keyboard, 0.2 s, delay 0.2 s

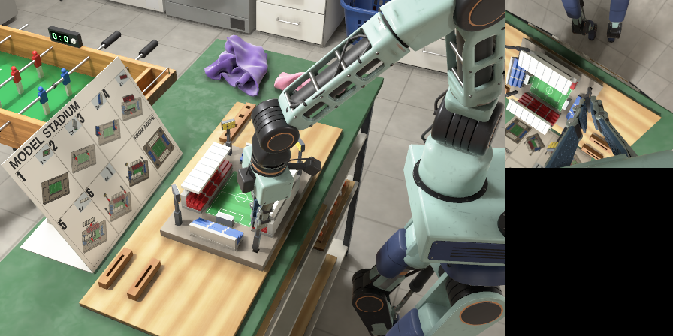R 14 859 800, -8 98 20, 36 21 -91, 9. Base. Camera 1016, 0 67 74, 100 0 0

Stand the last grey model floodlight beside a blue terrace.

> d1 f2 s3 x9
